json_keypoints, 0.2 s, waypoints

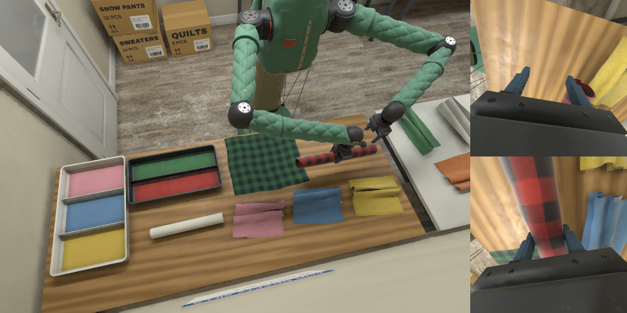R 743 78 140, 1 0 -100, 100 1 1, 53. L 664 308 151, 0 1 -100, 100 1 0, 72. Base. Camera 1169 -541 1272, -42 9 -90, 20 98 1
{"right": {"points": [742.4, 78.5, 259.5, 706.8, 78.0, 139.3, 779.8, 78.5, 139.8]}, "left": {"points": [663.8, 307.2, 271.0, 709.3, 308.5, 150.9, 617.8, 307.5, 151.1]}, "base": [0.0, 0.0, 0.000]}

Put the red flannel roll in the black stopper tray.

{"right": {"points": [742.0, 78.4, 259.9, 708.9, 78.0, 139.7, 776.9, 78.4, 140.1]}, "left": {"points": [663.4, 307.0, 271.2, 709.0, 308.5, 151.1, 617.4, 307.5, 151.2]}, "base": [-0.8, -6.3, 0.000]}
